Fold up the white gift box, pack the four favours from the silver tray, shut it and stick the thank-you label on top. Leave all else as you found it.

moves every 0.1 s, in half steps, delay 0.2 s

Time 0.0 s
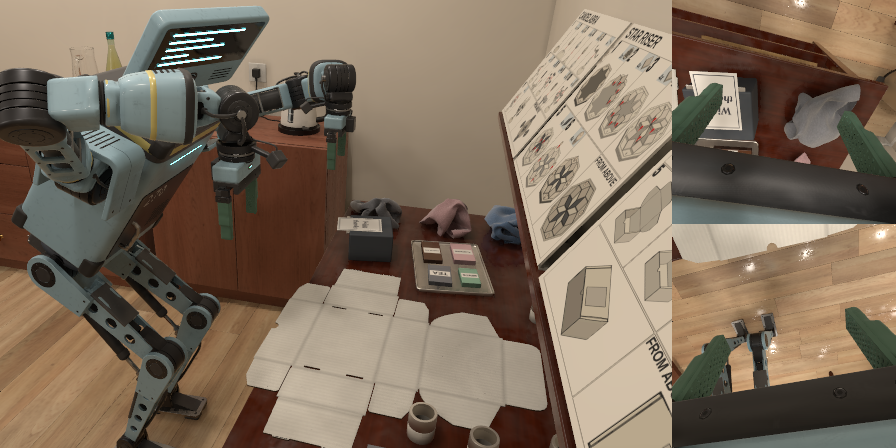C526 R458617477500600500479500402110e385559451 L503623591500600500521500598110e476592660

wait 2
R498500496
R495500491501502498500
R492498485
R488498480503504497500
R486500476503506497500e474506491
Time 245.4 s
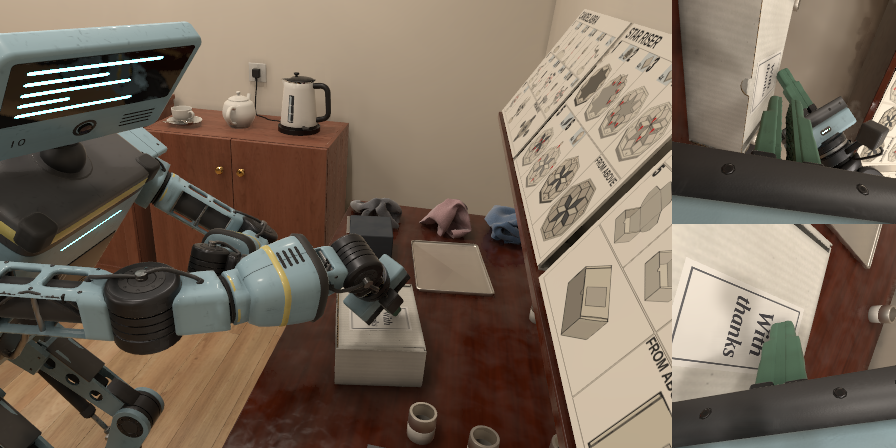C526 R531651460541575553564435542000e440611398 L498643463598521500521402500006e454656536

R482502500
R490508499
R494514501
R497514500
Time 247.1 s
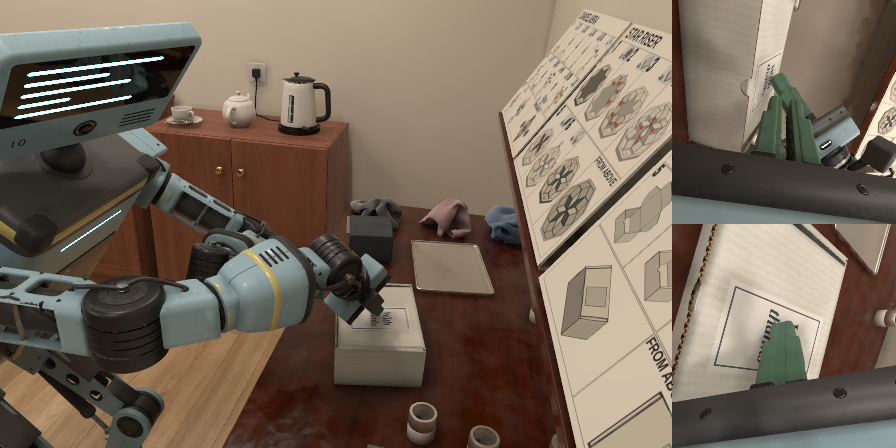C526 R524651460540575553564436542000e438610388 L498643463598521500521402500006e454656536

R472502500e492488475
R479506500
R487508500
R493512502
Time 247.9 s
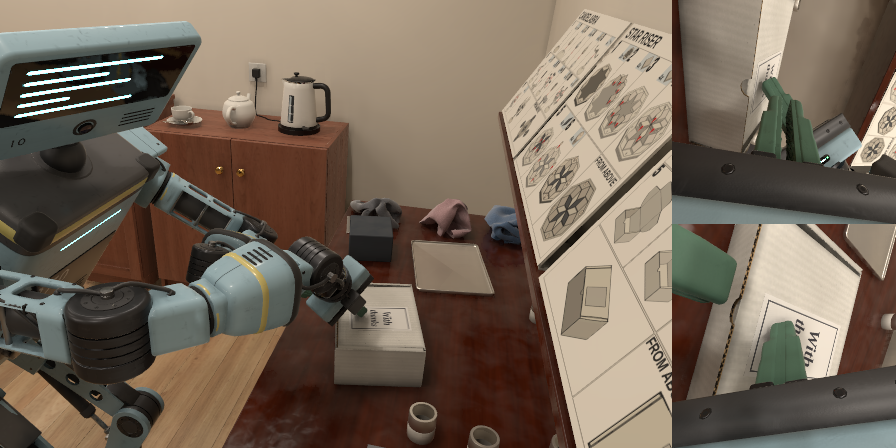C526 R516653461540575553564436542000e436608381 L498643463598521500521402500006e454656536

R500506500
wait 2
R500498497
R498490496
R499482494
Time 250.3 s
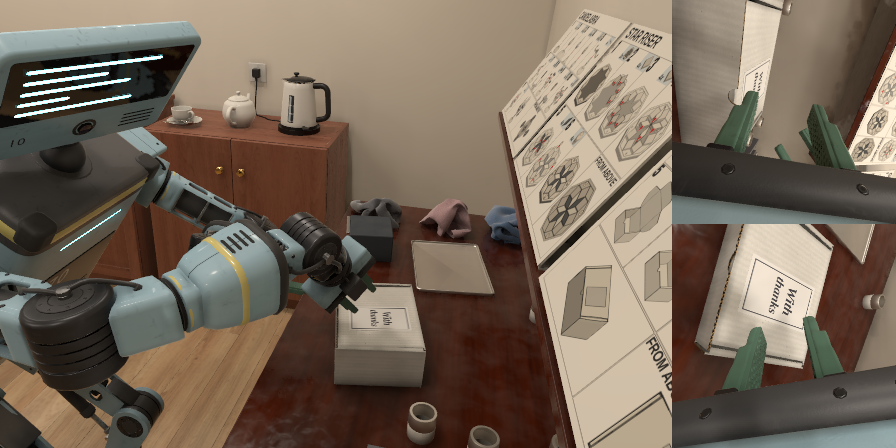C526 R515635445541575553564435542044e431601370 L497639468598519500519402500055e454654540

R469480472497504503538e479478469 L508472553500500497500
R465490470498506506500 L511472559501502496500
R465476470499508504500 L512464560
R459484471496508507500 L511476564500502497500
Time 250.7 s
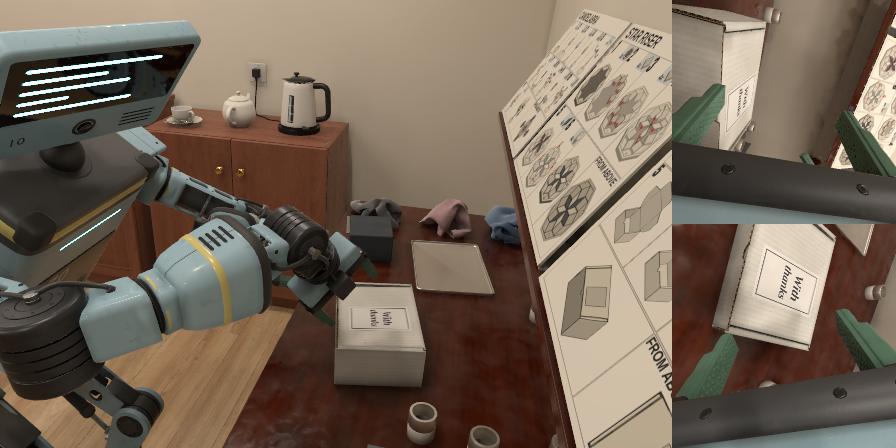C526 R510631439540576551566437541094e427598363 L497635476599517499517401500106e454651549

R458480473495506506500 L513476563
R457482474496506505500 L516474563500502497500
R458484473498508506500 L516472563501502496500
R460482469498508506500e469478474 L514474564
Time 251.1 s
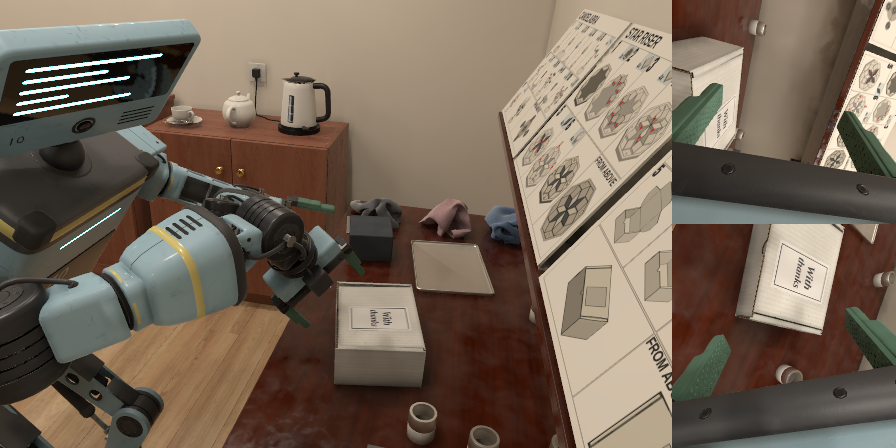C526 R501626432540578547571441539110e421593357 L500627491599514498514401500110e451647564

R460480469498506506500 L514474564500500497500e471468569
R460482469495506506500 L514472561500502497500
R462484471496508505500 L511472556500502497500
R474492481 L505486535
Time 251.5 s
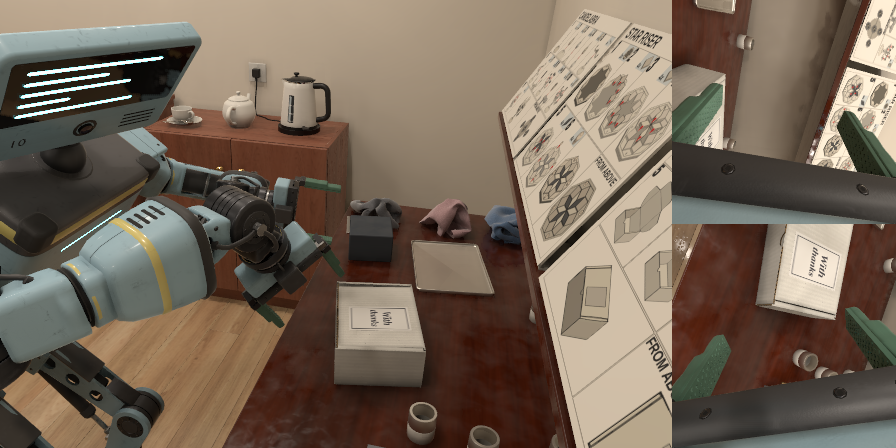C526 R493623426540581544574444536110e414589350 L503623503599512497512401499110e445641579

L503494513
hold
hold
hold
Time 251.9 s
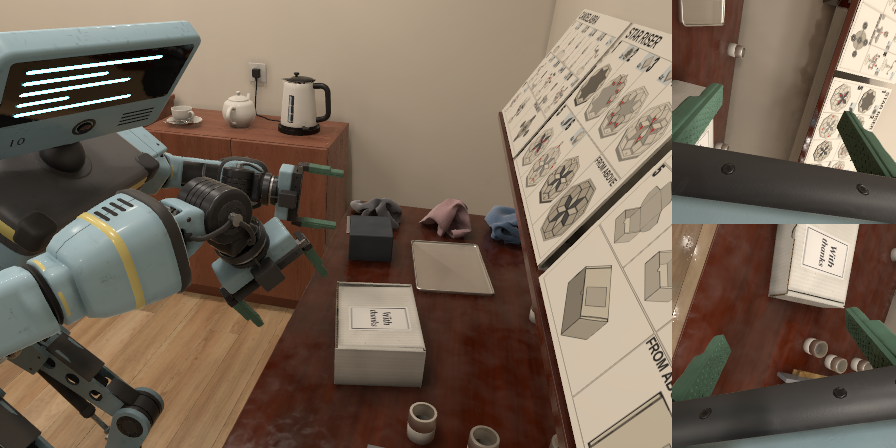C526 R486620421540582541577446534110e410587347 L505618512599511496511401499110e439636587

R500500500
hold
R500500500499500502500
R500500500
hold
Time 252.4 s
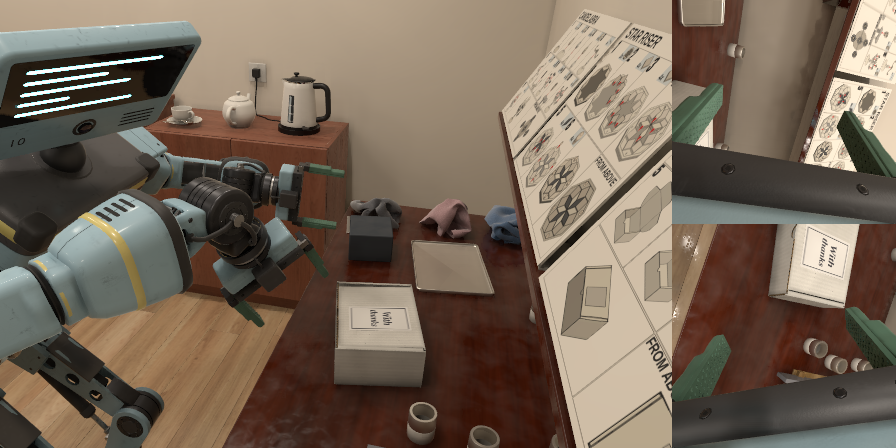C526 R487620421539582541577446534110e410587347 L505618512599511496511401499110e440636587

hold
hold
hold
hold
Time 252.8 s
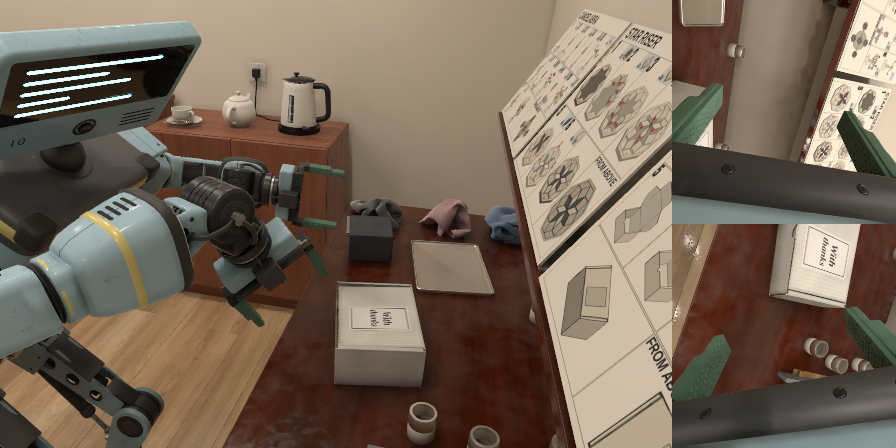C526 R487620421539583540578447534110e410587347 L505618512599511496511401499110e440636587

hold
hold
hold
hold
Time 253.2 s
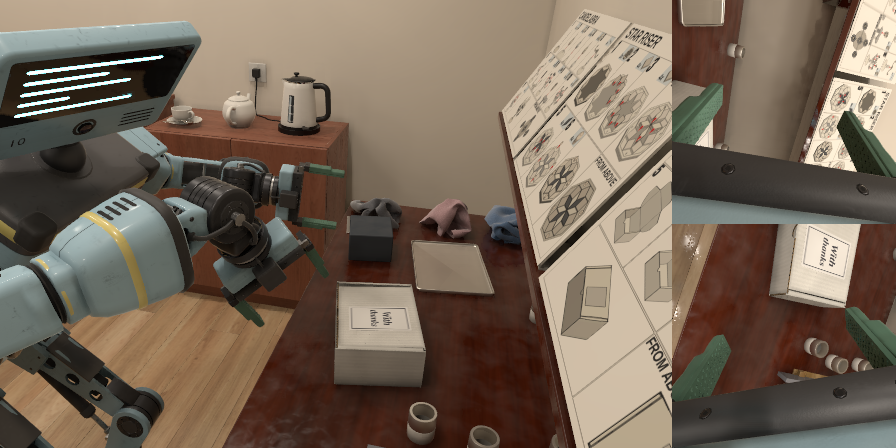C526 R487620421539583540578447534110e410587347 L505618512599511496511401499110e440636587

done
